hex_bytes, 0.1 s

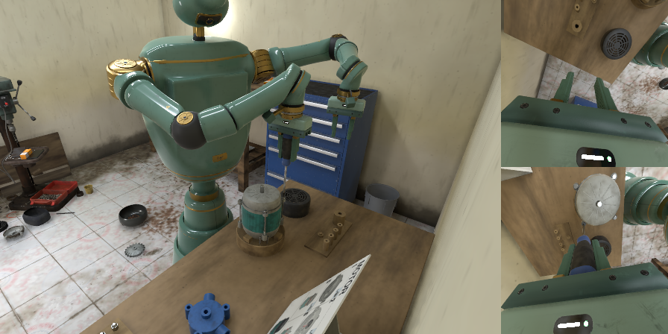R 112 367 768, 0 100 0, -81 0 59, 29. L 313 365 932, 0 100 0, -91 0 41, 40. Base. Camera 676, 1 47 88, 100 -1 0

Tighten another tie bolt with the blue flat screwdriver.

7FF7FD81C800800827D3F800800800800800800A3D800800800
